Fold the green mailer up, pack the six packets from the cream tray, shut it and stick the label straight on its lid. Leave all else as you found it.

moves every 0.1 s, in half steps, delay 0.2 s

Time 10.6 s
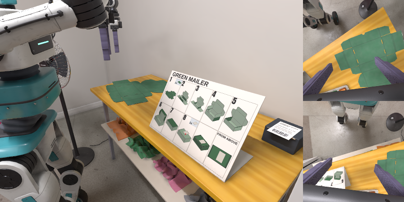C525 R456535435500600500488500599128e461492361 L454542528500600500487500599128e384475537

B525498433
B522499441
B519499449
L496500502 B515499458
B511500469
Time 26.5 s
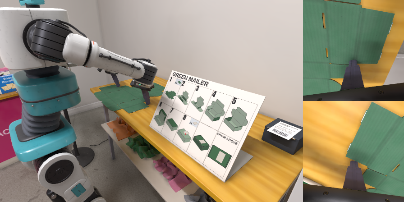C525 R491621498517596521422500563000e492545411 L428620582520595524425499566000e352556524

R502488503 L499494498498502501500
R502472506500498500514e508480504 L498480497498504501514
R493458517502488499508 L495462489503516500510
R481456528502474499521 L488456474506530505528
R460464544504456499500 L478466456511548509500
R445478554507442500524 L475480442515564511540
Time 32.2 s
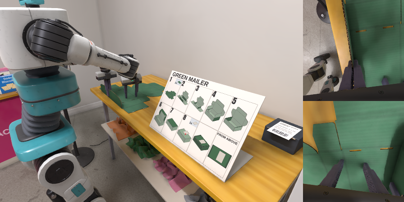C525 R460620528487593535406500466059e473543430 L422617527500600500583499556003e347553526

R500492497e510490500
R502474496498502501505 L494504499500498503500
R504448492500512507500 L487506492
R505434484499524513515 L475506483
R505436476499540523500 L463506473500496503500
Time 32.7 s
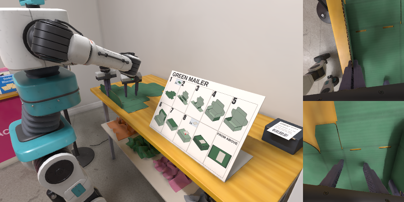C525 R460614527487593536405498470064e478541429 L421617527500600500582500557003e346553526

R503440473498554531511 L454506467
R507446473497562537500 L449506463500496503500
R512448472498566538511e542504450 L450504465498496501500
R519452469497568540500e541506443 L458500473494498499500
R525454470498568541513e535510443 L473494483489498495500
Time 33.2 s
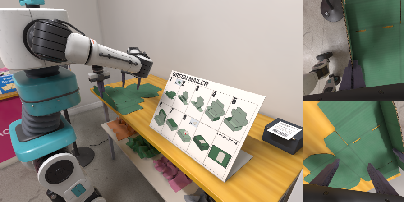C525 R463598519481588543407470520097e490541416 L410617518501600501580499560003e334551525

R528464467499564540500 L487488492483498490500
R528476467504556539500 L492484499478500486500
R526504474511540536500 L496482501475500483500
R523526484518526532500 L497484502477498485500
R516534491516512523500 L498488504481498487500
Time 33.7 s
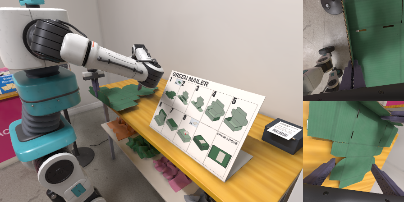C525 R470590510477579557447440561110e498547398 L405613517509599488581500559003e324544525

R510530497515504514500 L500492503486498491500
R504518502 L501496502490498493500
hold
hold
hold
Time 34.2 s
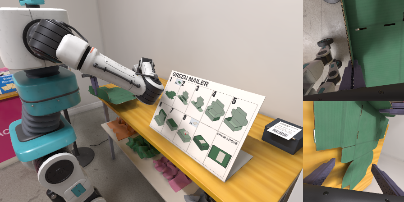C525 R473596509472569567459428557110e496555389 L405611518515597480580500560003e320540524

hold
R489524515500498500500
R478546531501498502500
R467544543
R462532553
R456524559
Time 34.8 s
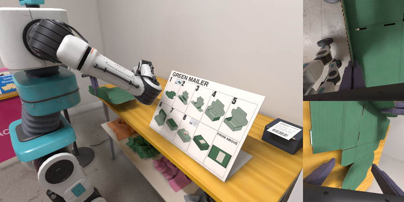C525 R469602514471569567459428556110e492558395 L405611518515597480580500560003e320540524

R457520561 L500506497497500500500
R461516555e470496554 L504516492507500507500
R463514544503498498500 L509524489521502515500
R471508514513478483500 L510528490527504520500
R475504489523454466500 L509526491527504520500
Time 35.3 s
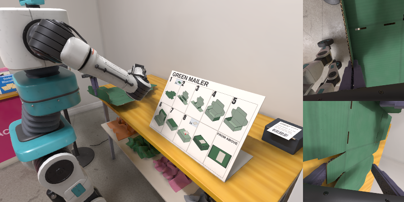C525 R458609529471569566458428556110e483558410 L405613517511598485579501561003e324545524

R474506474533436457500 L507516493517506513500
R476510470536426451500
R484514467537426449500
R493518470540430449500
R500520473541436451500
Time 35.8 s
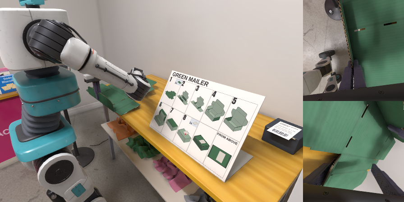C525 R452611524461564566417444505110e485559405 L406618516500600499578500562003e331550524

R505522476540444453500
R510522483538452457500
R511520487531460465478
R507512493519476479500
R508512497506490488500
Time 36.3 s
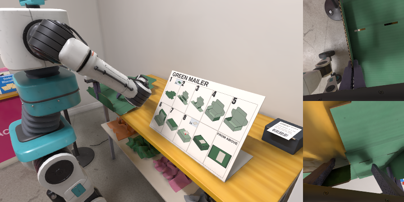C525 R453617518452559565417494444110e485563400 L406618516500600499578500562003e332550524

R500516497
R493510497501498494477
hold
R488508497
hold
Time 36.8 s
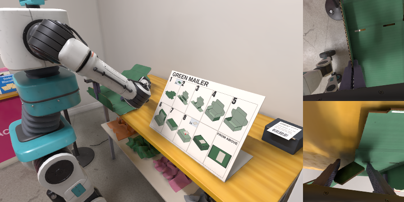C525 R455618518452558565419499441067e485564400 L406618516499600499579501562003e332550524

R489506498499496498477
hold
hold
R486506498499498498500
R486506498499498498476 L507500500503504498500
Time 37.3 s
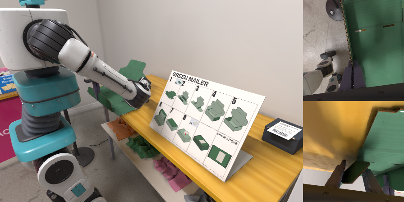C525 R455618518452559565419499441046e485564400 L405618516499600499579502561003e332550524

hold
R480506497 L510502500
hold
R484506499498496501477
hold
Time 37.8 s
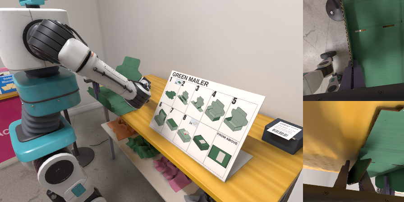C525 R455618518453559566419500442023e485564400 L405618516499600499579502561003e332550524

hold
hold
hold
hold
hold
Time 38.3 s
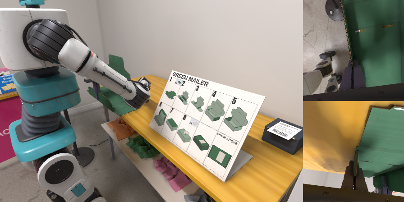C525 R454618517451559564420500440003e484564400 L406617516499600500579501562003e332550524

hold
R501502492499506498500 L513504493502508499500
R509502481499508498500e516498471 L519504489502512499500
R518504467498512501500e523498456 L530502481502516499500
R524502458497516500500 L537504476502520499500
R527502448499520498500 L540504473502524499500
R524506448497518500500 L537504473502524499500
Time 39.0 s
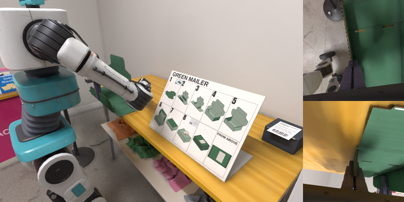C525 R458618512456559568416500445003e489564390 L410617514500600500583500556003e337553524

R518506460497514500500 L531504478502520499500
R511504475497510500500 L524502485502514499529
R503502488 L513502491502510499500
L508502494
hold
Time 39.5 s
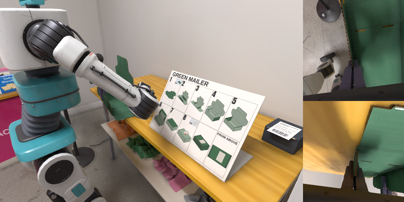C525 R464618501465559573410500457003e492563378 L416617509500600500589500545003e343555524

hold
hold
L500496503
L495474504
L492450506
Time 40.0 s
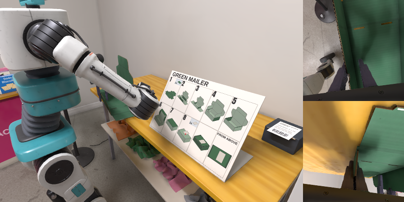C525 R463618501465559573410500457003e492563379 L417617509500600501591499542032e344555524

L487430509
L476422518497500500500
L452442530494500499500
L431468540493500497500
L420484546490500497500
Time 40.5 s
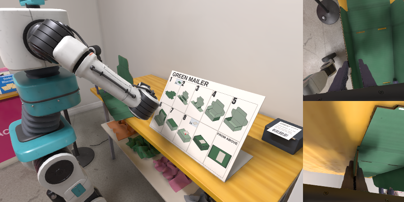C525 R463618501465559573410499457003e492563378 L413601512501600500591499542032e337547528

L416490548490500497500
L416492551490500497500
L417496553490500497500
L428516544492500496500
L446540534495500496500
